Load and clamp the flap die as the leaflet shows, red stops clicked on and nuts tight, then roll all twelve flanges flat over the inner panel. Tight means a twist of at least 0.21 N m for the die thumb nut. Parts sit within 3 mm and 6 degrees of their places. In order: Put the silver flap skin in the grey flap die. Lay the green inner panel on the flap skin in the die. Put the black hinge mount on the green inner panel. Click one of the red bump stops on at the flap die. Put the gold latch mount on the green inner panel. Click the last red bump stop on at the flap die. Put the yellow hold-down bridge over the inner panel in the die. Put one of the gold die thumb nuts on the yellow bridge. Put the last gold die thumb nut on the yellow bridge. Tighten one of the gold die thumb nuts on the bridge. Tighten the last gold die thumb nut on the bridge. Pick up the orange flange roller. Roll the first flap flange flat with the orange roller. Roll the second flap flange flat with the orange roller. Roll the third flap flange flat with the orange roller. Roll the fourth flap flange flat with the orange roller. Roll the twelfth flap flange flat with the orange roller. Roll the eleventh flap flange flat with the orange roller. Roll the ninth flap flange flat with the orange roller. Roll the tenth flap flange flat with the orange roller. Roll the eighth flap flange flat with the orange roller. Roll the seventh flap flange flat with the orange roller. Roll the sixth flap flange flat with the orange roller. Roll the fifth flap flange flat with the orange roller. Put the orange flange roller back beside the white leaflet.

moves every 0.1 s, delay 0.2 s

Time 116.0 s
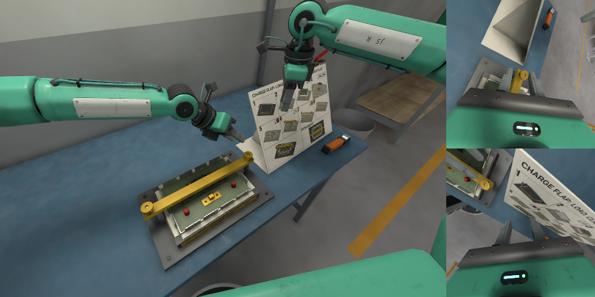C545 R547575373499600501519499598040e624533322 L518596362572568516559453434035e397548315 E490545

L508499507501502496500
L501499501
hold
hold
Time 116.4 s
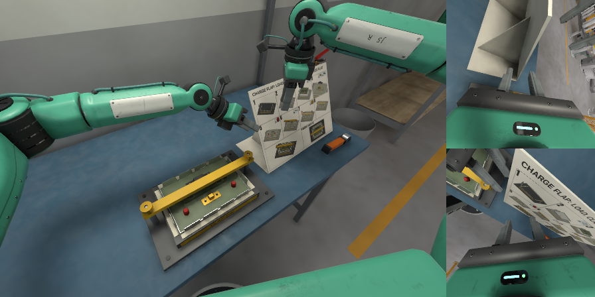C545 R547574373499600501519500598040e624532322 L526595368579561512550449430035e401554317 E490545

L508506500
L517511502501499501500
L520513503
L517512502
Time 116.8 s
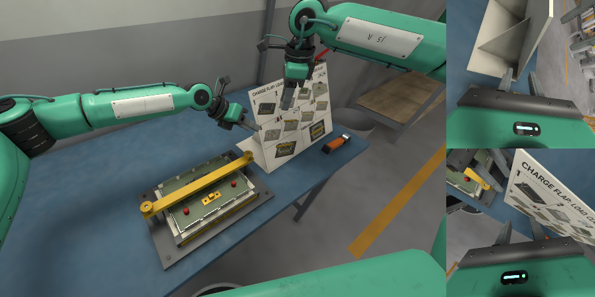C545 R547574373499600501519499598040e624532322 L529597369579560513550449430035e405555319 E490545

L512510501500500500500
L508507500
L504503499
hold
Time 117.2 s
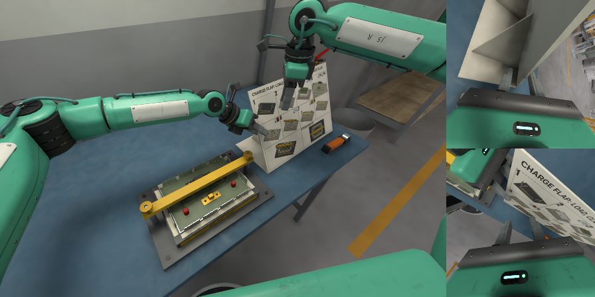C545 R547574373499600501519500598040e624532322 L535602370578561513551450430035e410557320 E490545

hold
L499498499500500500465
hold
hold
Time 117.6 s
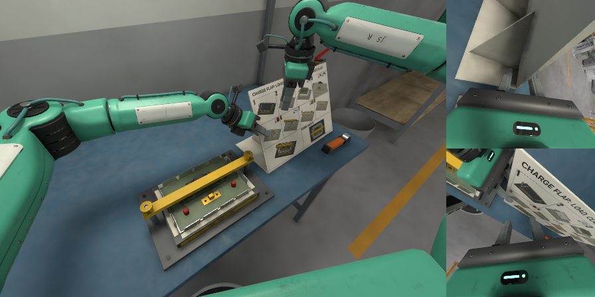C545 R547574373499600501519499598040e624532322 L536602370578561513551450430034e411558321 E490545

hold
hold
hold
L498500501500501500500
L496500503500502500500
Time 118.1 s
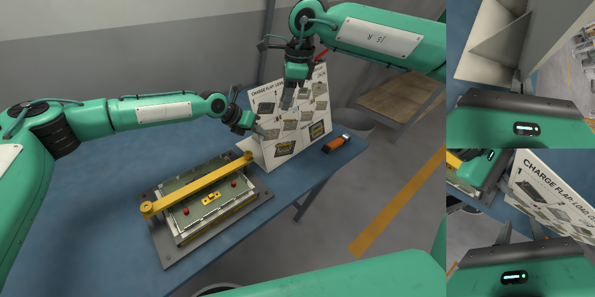C545 R547574373499600501519499598040e624532322 L536602371578561513551450430003e411558321 E490545

L494500507500503500500
L492500511500505500500
L491500515500506500500e506514501
L490500518500507500500
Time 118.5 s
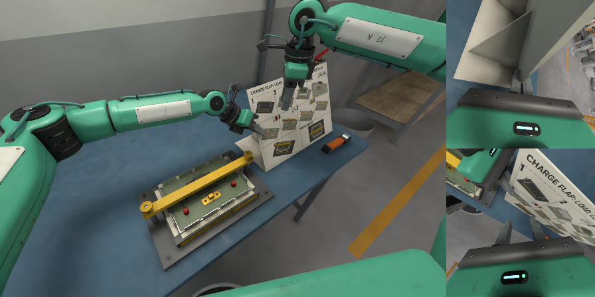C545 R547574373499600501519499598040e624532322 L534602373579561510548450428003e411562321 E490545

L488500520500507500500
L488500520500508500500
L489500520500508500500
L490499519501507500500
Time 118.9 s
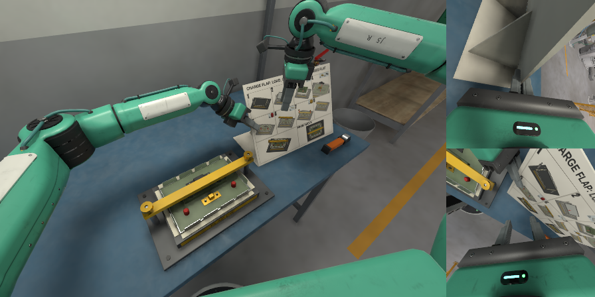C545 R547575373499600501519499598040e624532322 L530602381579561501539450423003e416568322 E490545

L492499517501506500500
L493499514500505500500
L495499509500503500500
L497499504
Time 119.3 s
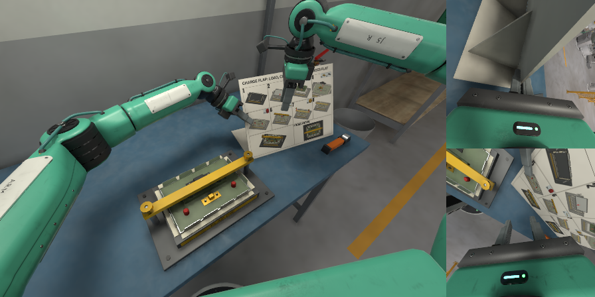C545 R547575373499600501519499598040e624532322 L526602389579561492530450419003e423570323 E490545

L498500501
L499500500500500500500
hold
hold
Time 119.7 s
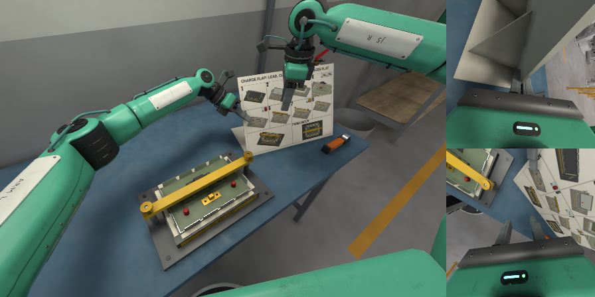C545 R547575373499600501519499598040e624532322 L525602391578561490529450418003e425570323 E490545

L499499499500500500532
hold
hold
L500499498
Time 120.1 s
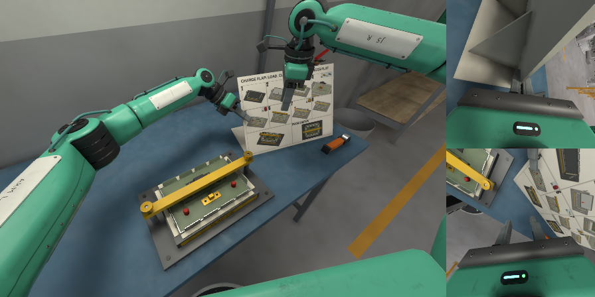C545 R547575373499600501519500598040e624532322 L525603392578561490529450418024e425570323 E490545

R498499497500499500503 L498497498
R494502494500492500500 L488490500e495494499
R488507490500483500500 L475482501501499500500e483490498
R482511486500474500500 L461476494501497502500e464485494
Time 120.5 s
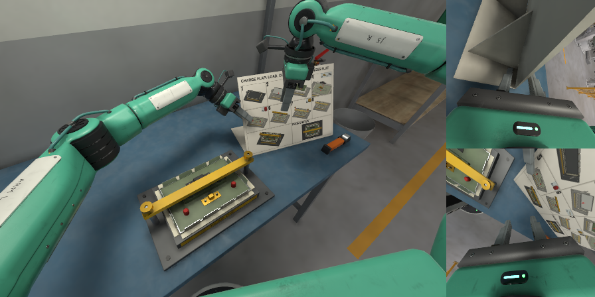C545 R546575372499600500514500599043e624533322 L523602392578561490529450418035e424569323 E490545

R480513483500467500500 L454477483501493506508e449481489
R481512484500464500500 L453484468502488510500e437473482
R484512485500463500500 L457494455502485513500e435466474
R485511487500463500500 L459499448500482515500e445459472
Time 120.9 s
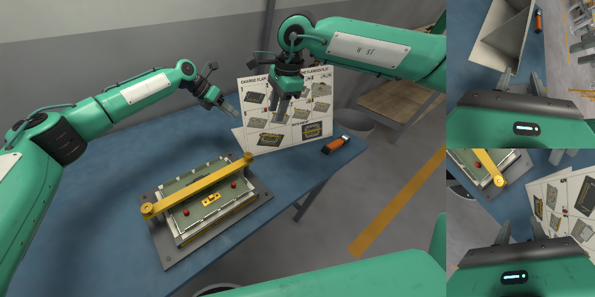C545 R539581366499600500470500595043e622535324 L506594385574568499541454421043e402561317 E490545

R485511488500462500500 L461499447498480517500e457452471
R485512488500462500500 L461500446497479518500e468448471
R486512487500463500500 L461502445495479518500e478449472
R487512486500463500500 L461502442493478518500
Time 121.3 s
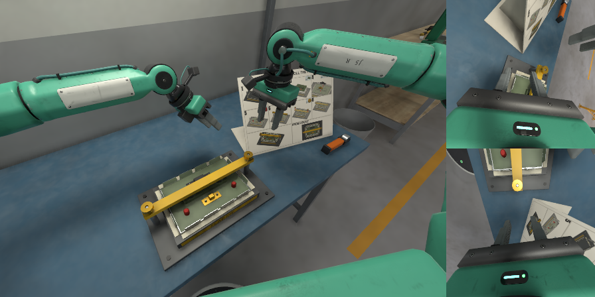C545 R533586361499600500424500565043e619538327 L490594363553583517571467438043e382540305 E490545

R486512486500463500500 L461501440491477518500
R485513487500462500500 L460502441490477517500
R484515487500463500500e490507508 L459503442489478516500e492472478
R485518488500465500500e490507508 L459504442488480514500e491478478
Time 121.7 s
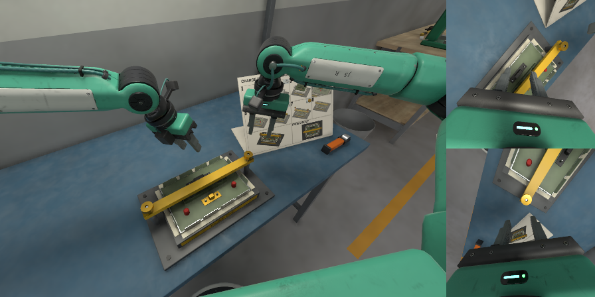C545 R527592356500600499401500515043e616542331 L473594339525595519593481469043e376523293 E490545

R487520488500468500500e491509508 L461505442487481512500e489485479
R491520492500478500500 L465509444488483510500e487493481
R496518496500489500500 L470513449490486508500e487499484
R499511498 L481517466493491505500e492505494
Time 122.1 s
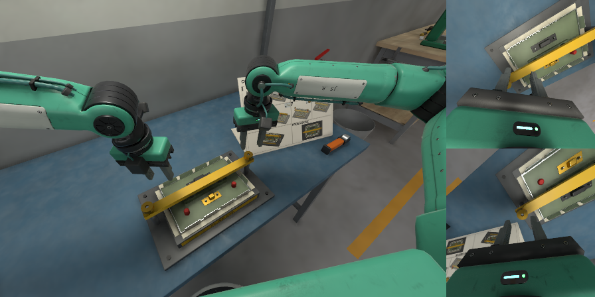C545 R522600351500600499404500471043e613545333 L458597315505600507600495498043e370516283 E490545

L492519484495496503500e499507504
L498513495
hold
R500499499
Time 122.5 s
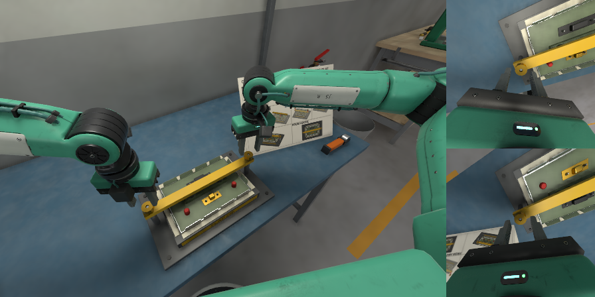C545 R521603351500600499405500468043e612546334 L453604305500600500600500506043e368518282 E490545

hold
hold
hold
L501500500
R501499499 L501500500
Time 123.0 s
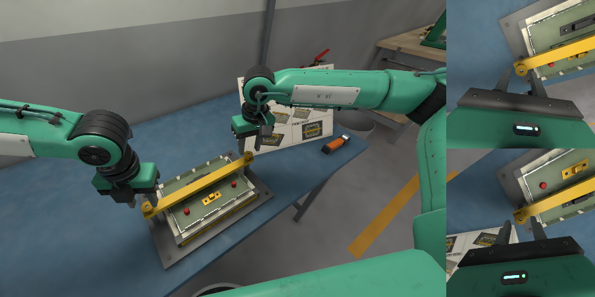C545 R521603351500600499405500468043e612546334 L453604305500600500600500506043e368518282 E490545

hold
hold
hold
R500506500 L501505498
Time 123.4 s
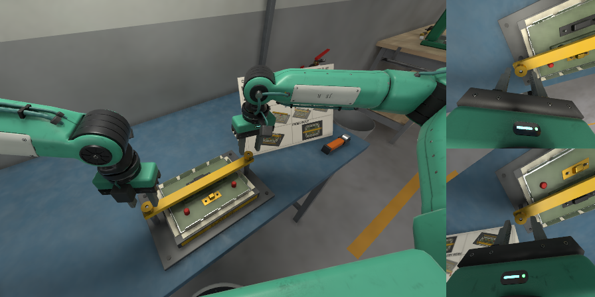C545 R521603351500600499405500468043e613546334 L453604306500600500600500506043e369518282 E490545

R500513500 L501511498
R499516500 L501513499
R499513500500500501460 L500511499500499500460
R500507499500500501460 L500507498500499500460
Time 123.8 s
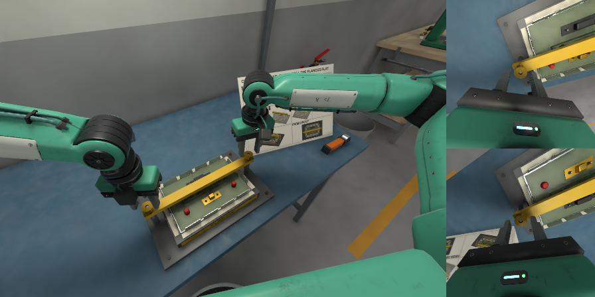C545 R521608352500600499405500468043e612549334 L453608305500600500600500506043e369520284 E490545

R501502499501500500465 L500502498501500500464
hold
R500501498500502500500 L500500499500502500500
R500501498500511500500 L500500499500510500500
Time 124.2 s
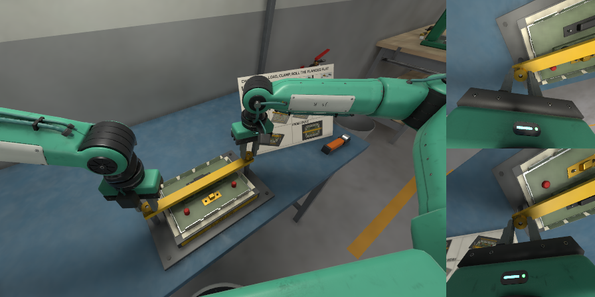C545 R521609352499600500405499468028e613550334 L453610305500600501600500507028e369521285 E490545

R500501498500524500500 L500500499500521500500
R500501498500540500500e498498501 L500500499500535500500e499505502
R500501498500552500500 L500499499500545500500
R500501498500557500500 L500499499500550500500
